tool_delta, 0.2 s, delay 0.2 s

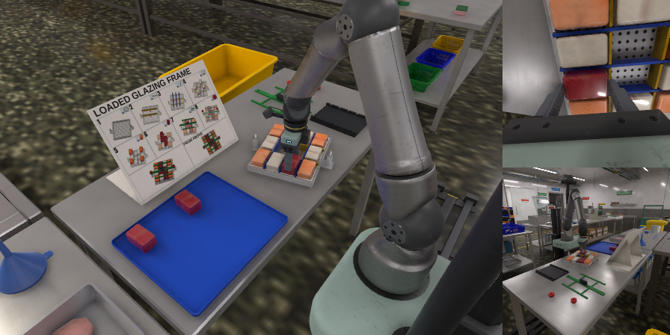R 120 693 846, 0 100 0, 38 0 92, 68. Base. Camera 749, -1 65 76, 100 1 0

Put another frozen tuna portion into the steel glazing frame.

R499500510500500500498
